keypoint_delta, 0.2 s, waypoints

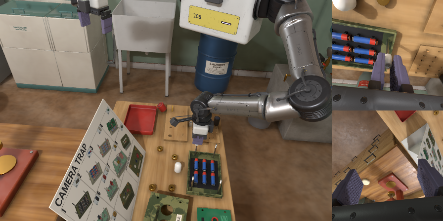R -233 331 872, 0 100 0, 84 0 -55, 94. L 153 700 692, 0 100 0, 12 0 99, 13. Base. Camera 803, 3 63 78, 100 -4 0

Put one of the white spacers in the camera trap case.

R500499500 L502550501498501497499501506 B500500500
